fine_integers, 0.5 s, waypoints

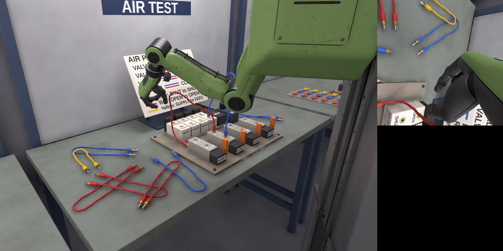R 461 -362 1062, -22 -63 -74, 88 21 -43, 8, tips 20 27 124, 21 66 125, 6 33 91, -12 81 121. Base. Camera 101 489 1361, 26 -88 -39, -96 -28 0
46142,-36224,106231,15583,22859,-10240,805,1977,2657,12443,2113,6578,12538,572,3346,9149,-1243,8083,12141,0,0,0

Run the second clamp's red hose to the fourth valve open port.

46155,-36211,95445,15582,22824,-10263,800,1988,2666,12444,2111,6641,12559,574,3340,9146,-1233,8074,12148,-2,0,2
